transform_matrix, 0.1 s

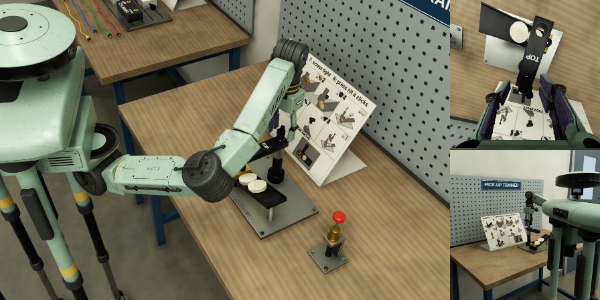R 732 55 208, 0 1 -100, -63 77 0, 55. Base. Camera 469 -876 1037, 8 72 -69, 99 -10 1
matrix: -0.774 -0.633 0.002 0.732 -0.633 0.774 0.007 0.055 -0.006 0.004 -1.000 0.208; gripper: 0.055
base: 0.000 0.000 0.000

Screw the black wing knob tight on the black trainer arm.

matrix: -0.774 -0.633 0.003 0.732 -0.633 0.774 0.007 0.056 -0.006 0.003 -1.000 0.208; gripper: 0.015
